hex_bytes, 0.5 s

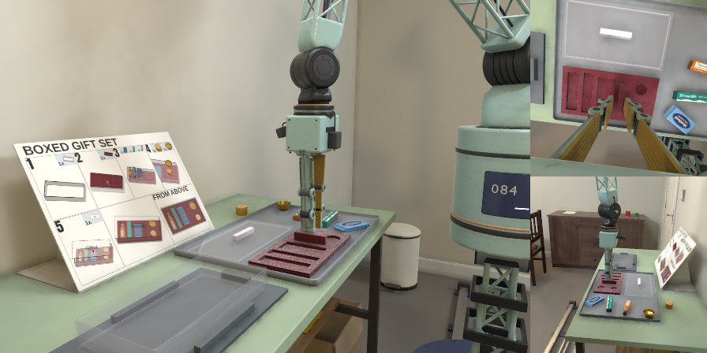R 106 257 883, 0 100 0, 49 0 87, 28. Base. Camera 328, 0 17 99, 100 1 0

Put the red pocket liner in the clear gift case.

8408499288018017E4D6B800800800
